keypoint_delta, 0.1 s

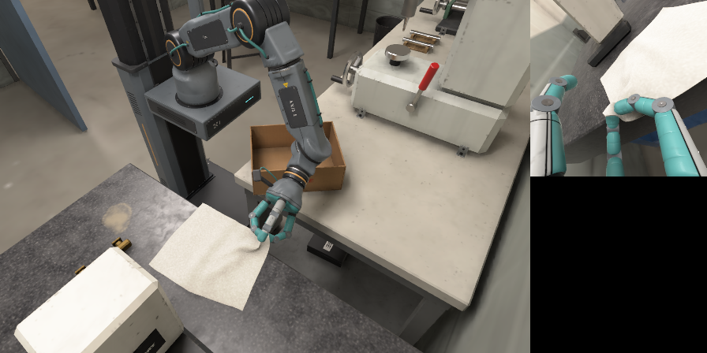R -28 651 410, -49 34 -80, -7 90 42, 42, tips 0 -72 147, 7 -1 130, -6 -6 129. Camera 771, -2 73 68, 100 3 0

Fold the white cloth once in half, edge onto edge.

R505503497513501492488499507t500500500i488498492m513502492
